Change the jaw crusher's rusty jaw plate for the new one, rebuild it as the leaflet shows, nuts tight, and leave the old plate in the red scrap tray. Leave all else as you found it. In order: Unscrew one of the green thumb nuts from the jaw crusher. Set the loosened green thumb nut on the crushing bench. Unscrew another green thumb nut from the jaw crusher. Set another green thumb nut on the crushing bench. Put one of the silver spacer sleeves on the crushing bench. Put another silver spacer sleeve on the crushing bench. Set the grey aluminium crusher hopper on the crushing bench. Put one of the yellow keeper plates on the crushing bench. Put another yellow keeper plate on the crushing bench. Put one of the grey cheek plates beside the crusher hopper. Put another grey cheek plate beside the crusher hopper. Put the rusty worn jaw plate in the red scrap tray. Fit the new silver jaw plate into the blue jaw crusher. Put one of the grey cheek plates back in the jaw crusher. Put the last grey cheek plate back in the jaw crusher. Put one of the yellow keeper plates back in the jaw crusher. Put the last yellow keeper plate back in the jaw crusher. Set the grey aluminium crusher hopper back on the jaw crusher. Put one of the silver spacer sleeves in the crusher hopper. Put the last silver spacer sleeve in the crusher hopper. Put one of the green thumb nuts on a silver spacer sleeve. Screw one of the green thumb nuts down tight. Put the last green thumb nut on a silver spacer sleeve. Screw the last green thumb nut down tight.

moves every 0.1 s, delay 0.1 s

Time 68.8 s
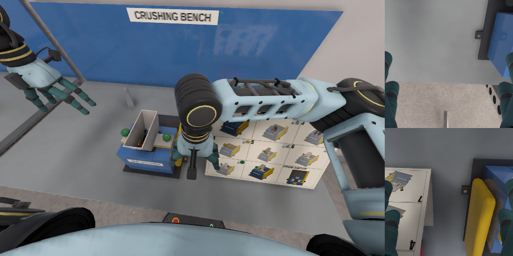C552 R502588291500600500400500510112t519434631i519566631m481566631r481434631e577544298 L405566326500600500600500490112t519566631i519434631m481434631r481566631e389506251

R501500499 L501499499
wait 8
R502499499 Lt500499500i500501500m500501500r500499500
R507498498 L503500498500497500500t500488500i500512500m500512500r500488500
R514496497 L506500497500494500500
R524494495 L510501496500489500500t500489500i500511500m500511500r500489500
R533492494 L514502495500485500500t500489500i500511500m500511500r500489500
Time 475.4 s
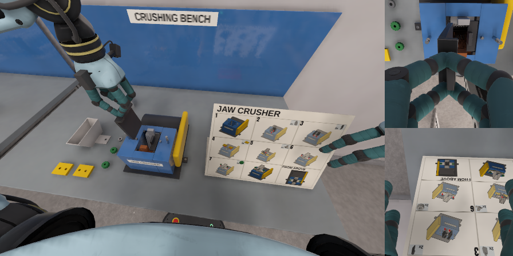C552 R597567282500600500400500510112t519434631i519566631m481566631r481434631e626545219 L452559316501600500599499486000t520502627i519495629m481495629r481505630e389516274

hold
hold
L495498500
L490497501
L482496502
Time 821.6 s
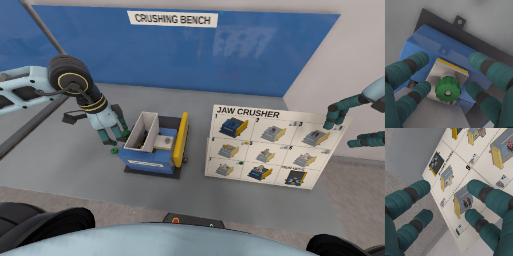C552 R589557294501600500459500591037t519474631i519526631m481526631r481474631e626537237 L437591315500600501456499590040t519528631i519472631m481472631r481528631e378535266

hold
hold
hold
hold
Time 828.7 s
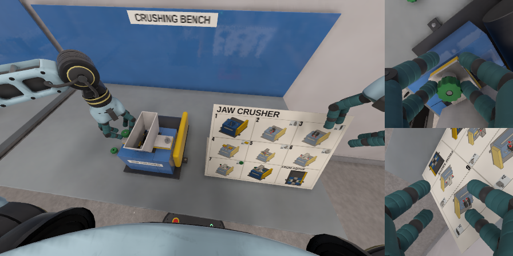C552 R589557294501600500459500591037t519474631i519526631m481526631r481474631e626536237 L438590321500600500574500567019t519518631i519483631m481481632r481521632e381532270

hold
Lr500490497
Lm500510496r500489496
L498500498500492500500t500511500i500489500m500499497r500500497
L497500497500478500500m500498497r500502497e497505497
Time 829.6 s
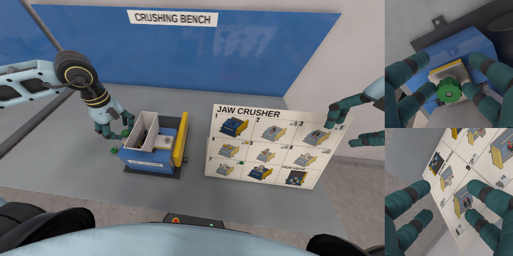C552 R589557294501600500459500591037t519474631i519526631m481526631r481474631e626536237 L437590319500600500544500590040t519528631i519472631m481477629r481524629e380533268

L499500491500451500500
L500500491500451500500m500498501r500502501
L501500491500451500500r500501500e498504497
L502500491500451500500
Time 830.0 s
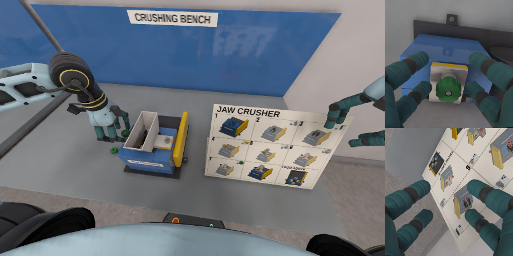C552 R589557294501600500459500591037t519474631i519526631m481526631r481474631e626536237 L437590317500600501488499599041t519528631i519472631m481472631r481527631e379534267

L502500492500458500500
L502499495500472500500
hold
hold
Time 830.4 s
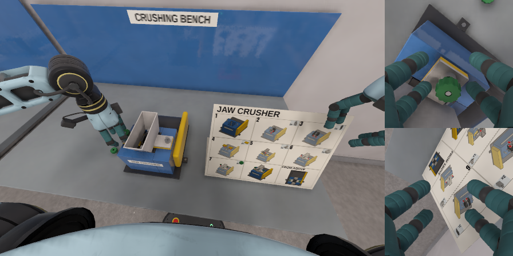C552 R589557294501600500459500591037t519474631i519526631m481526631r481474631e626536237 L438590315500600501447499585041t519528631i519472631m481472631r481528631e378535266

hold
hold
Lt500495500i500505500m500505500r500495500
Lt500497499i500505499m500504499r500496499
Lt500486496i500521494m500520494r500479494
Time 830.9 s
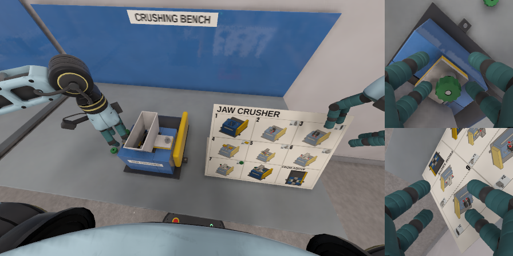C552 R589557294501600500459500591037t519474631i519526631m481526631r481474631e626536237 L438590315500600501446499584035t519525631i519474631m481475631r481525631e378534266

Lt500495500i500505500m500505500r500495500
Lt500497501i500503501m500498501r500501501
Lt500501502i500497502m500500501r500500501
Lt500488495i500518492m500521492r500479492
Lt500476488i500536479m500538479r500462479
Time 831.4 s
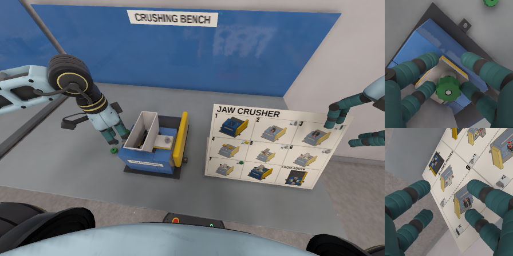C552 R589557294501600500459500591037t519474631i519526631m481526631r481474631e626536237 L438590315500600501446499584021t519519631i519482631m481477631r481521631e378534266

Lt500474485i500538473m500543472r500458472
Lt500487493i500521486m500538478r500463478
L499499499500502500500t500492496i500513493m500531484r500470484
L498500501500515500500t500495498i500508496m500527488r500474488
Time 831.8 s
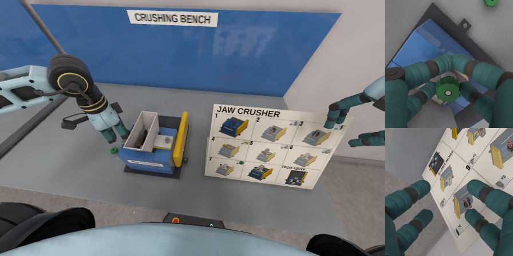C552 R589557294501600500459500591037t519474631i519526631m481526631r481474631e626536237 L438590315500600501446499584000t519508626i519498624m481480630r481518630e378534266

L498500504500530500500t500497499i500506497m500524490r500477490
L497500506500542500500t500499500i500504499m500521492r500480492
L498500507500547500500t500499500i500502499m500519493r500482493
L498500507500549500500t500500501i500501500m500518494r500483494e501500505
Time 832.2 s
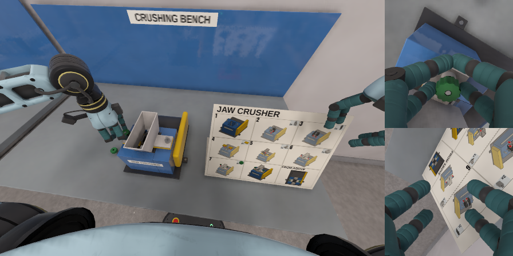C552 R589557294501600500459500591037t519474631i519526631m481526631r481474631e626536237 L437590316500600500477500597000t519509627i519497625m481479630r481519630e379534267

L499500507500549500500t500508504i500485506m500503501r500499501
L500500507501549500500m500504501
L501500506501549500500r500498501
L502501506501549500500m500506500r500496500
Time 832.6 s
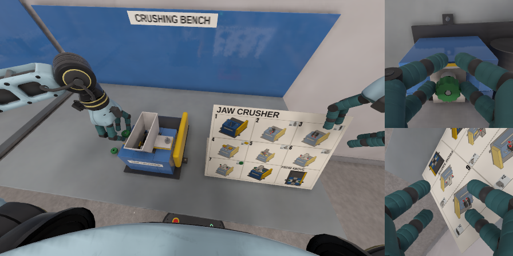C552 R589558294501600500459500591037t519474631i519526631m481526631r481474631e626537237 L437591319500600500533500595014t519516631i519486630m481479632r481521631e379534269

L503501506500548500500m500506499r500495500
L503500504500535500500m500507498r500494499
L502500501500520500500r500493499
Lr500492498
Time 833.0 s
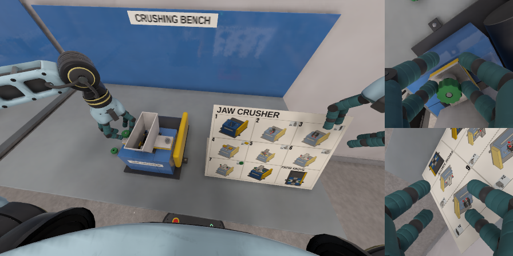C552 R589558294501600500459501591037t519474631i519526631m481526631r481474631e626537237 L438591321500600500573500568019t519517631i519483631m481480632r481521632e381532270

Lm500507498
Lr500491498
Lr500490497
L499500497500493500500t500511500i500489500m500496498r500501498
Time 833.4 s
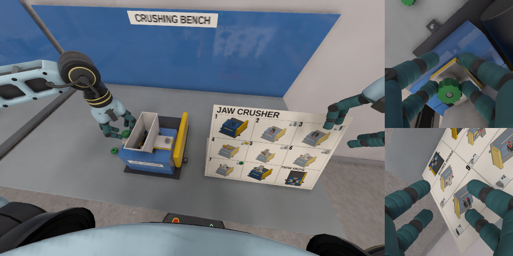C552 R589558294501600500459500591037t519474631i519526631m481526631r481474631e626537237 L438591321501600500576500565019t519517631i519482631m481481632r481521632e381532270

L498500495500478500500m500494498r500502498e498506497
L496500493500463500500i500491500m500493498r500503498
L496499492500455500500t500503500m500494499r500503498
L497499492500452500500m500496501r500504500
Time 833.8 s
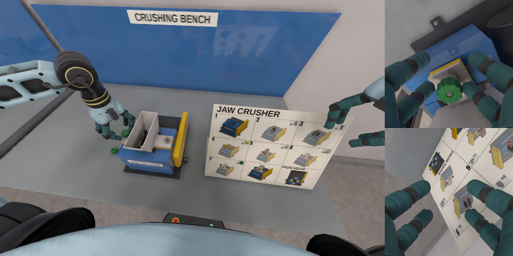C552 R589557294501600500459500591037t519474631i519526631m481526631r481474631e626536237 L437590319501600500550499587040t519528631i519472631m481474630r481524630e380533269

L498500492500451500500r500504501
L499500492500451500500
L500500491500451500500
L501500491500451500500e498503498
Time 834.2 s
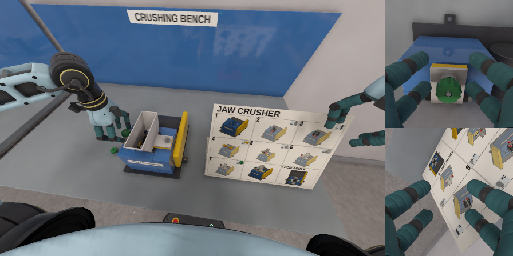C552 R589557294501600500459500591037t519474631i519526631m481526631r481474631e626536237 L437590317501600501495499600040t519528631i519472631m481472631r481528631e379534267

L502499491500451500500
L502499493500458500500
L501499495499472500500
hold
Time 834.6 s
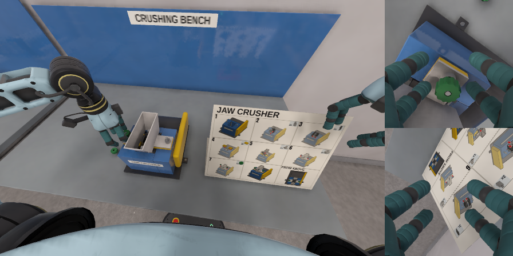C552 R589558294501600500459500591037t519474631i519526631m481526631r481474631e626537237 L437591315500600501449499586040t519528631i519472631m481472631r481528631e378535266

hold
L500500499
hold
Lt500495500i500505500m500505500r500495500
Lt500497499i500504499m500505499r500496499
